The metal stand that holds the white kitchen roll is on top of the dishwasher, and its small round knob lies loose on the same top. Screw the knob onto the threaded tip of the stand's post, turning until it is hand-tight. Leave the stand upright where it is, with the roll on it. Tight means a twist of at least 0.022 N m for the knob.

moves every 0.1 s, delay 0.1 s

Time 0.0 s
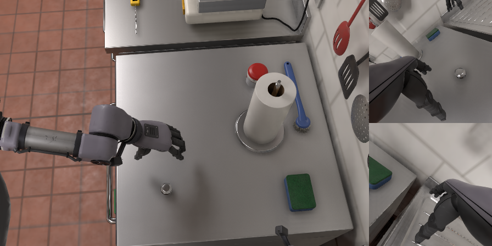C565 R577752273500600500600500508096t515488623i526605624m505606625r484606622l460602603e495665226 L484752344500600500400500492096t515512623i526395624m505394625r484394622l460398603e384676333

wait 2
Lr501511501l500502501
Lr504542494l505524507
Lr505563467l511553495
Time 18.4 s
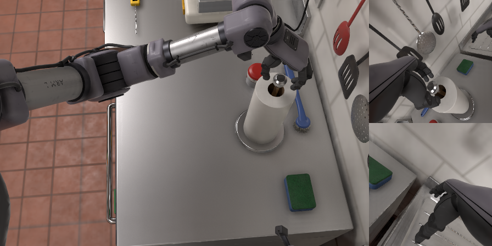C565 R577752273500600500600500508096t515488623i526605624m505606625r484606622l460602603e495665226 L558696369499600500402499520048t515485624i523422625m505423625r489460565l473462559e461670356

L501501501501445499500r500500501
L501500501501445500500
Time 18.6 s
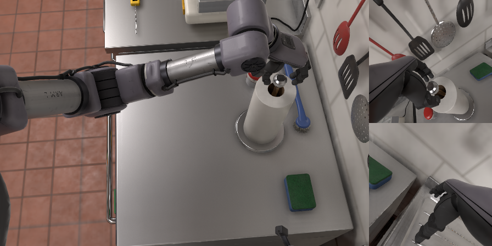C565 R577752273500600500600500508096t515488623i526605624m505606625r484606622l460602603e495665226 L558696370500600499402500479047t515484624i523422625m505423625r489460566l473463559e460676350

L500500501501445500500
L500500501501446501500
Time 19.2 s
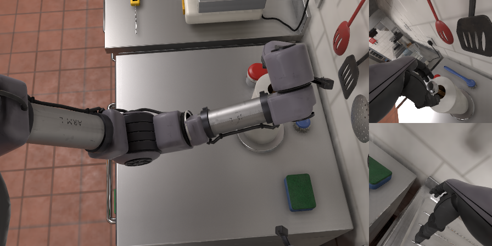C565 R577752273500600500600500508096t515488623i526605624m505606625r484606622l460602603e495665226 L557696370501600499488499401041t515482624i523425625m505426625r489460566l473463559e478677324

L500499500501468501500t500496500i500505500m500505500
L499499500501483501500i500505500m500505500
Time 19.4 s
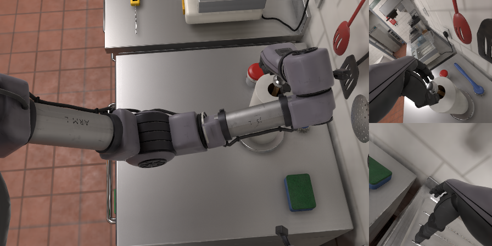C565 R577752273500600500600500508096t515488623i526605624m505606625r484606622l460602603e495665226 L558696370501600499518499402036t515479624i523428625m505428625r489460566l473463559e485672322

Lt500496500i500505500m500505500
L500500500500499501500t500496500i500505500m500505500
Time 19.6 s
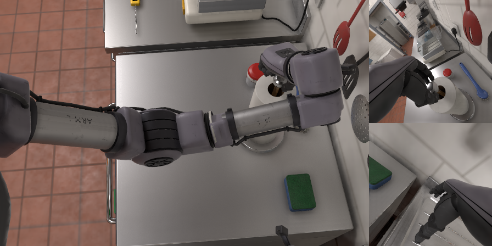C565 R577752273500600500600500508096t515488623i526605624m505606625r484606622l460602603e495665226 L557696370501600500527500404031t515478624i522431625m505432625r489460566l473463559e488669321

Lt500501500i500505500m500505500
L500500500i500505500m500505500
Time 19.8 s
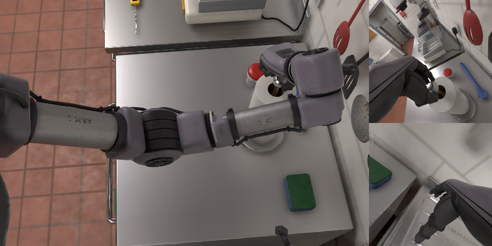C565 R577752273500600500600500508096t515488623i526605624m505606625r484606622l460602603e495665226 L557696370500600500527500404028t515477624i522434625m505434626r489460566l473463559e489668321

L500500500500503500500i500505500m500500499
L500501499500514500500t500496500i500501500m500502499
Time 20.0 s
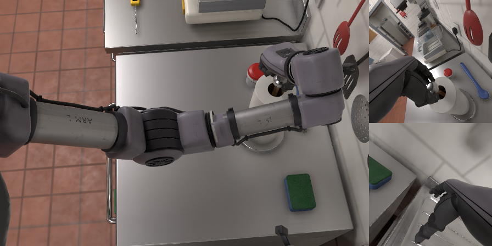C565 R577752273500600500600500508096t515488623i526605624m505606625r484606622l460602603e495665226 L557696371500600500527500404028t515478624i522436626m505435626r489460566l473463559e489668321

L500501499500527500500t500491499i500503499m500504498r500500498l500500499
L500501499500540500500t501487498i500504498m500506498r500500497l500500497
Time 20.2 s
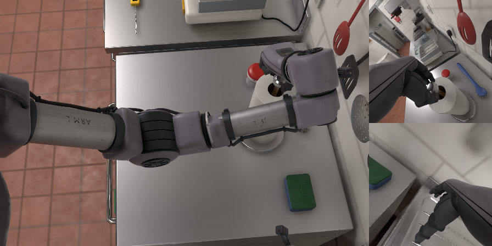C565 R577752273500600500600500508096t515488623i526605624m505606625r484606622l460602603e495665226 L558696371500600500512500401027t515477624i522436626m505435625r489460566l473463559e487670322

L500501499500549500500i500506498m500506498
L500501500500553500500t501488497i499507498m500508498r500500497
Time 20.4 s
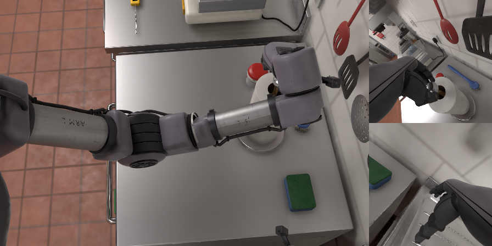C565 R577752273500600500600500508096t515488623i526605624m505606625r484606622l460602603e495665226 L558696370500600500480500402025t515476624i522436625m505435625r489460564l473462557e481675323

L500501500500555500500r500500497l500500498
L500501500500554500500t500488497m500507498l500500498
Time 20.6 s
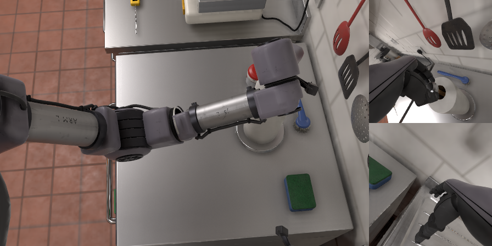C565 R577752273500600500600500508096t515488623i526605624m505606625r484606622l460602603e495665226 L558696370500600500442500419025t516476624i522437625m505436625r489460562l473463556e473679328

L499501499499554500500r500500497l500500498
L499501499499555500500i500505499l500499498
